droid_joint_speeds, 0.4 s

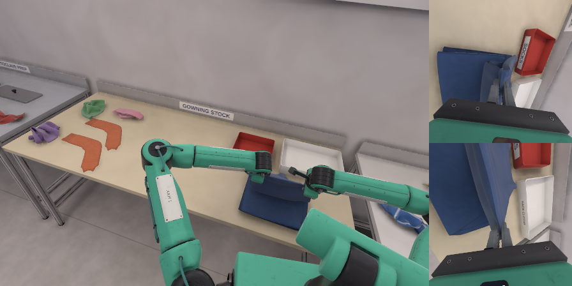R joints 104 38 -93 121 -111 90 3, 576 -139 171, 54 -9 -83, 82 -16 55, 6. L joints 110 32 -102 112 -108 71 165, 614 65 171, 55 -10 -83, 82 -15 56, 8. Torso joints 530. Base. Camera -124 216 901, 78 6 -62, 13 -99 7

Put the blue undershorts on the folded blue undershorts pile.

[-0.02, 0.00, -0.02, 0.06, -0.07, 0.00, 0.05, 0.96, -0.02, 0.02, -0.02, 0.06, -0.08, -0.01, 0.06, 0.96, 0.000, 0.000, 0.000, 0.000]
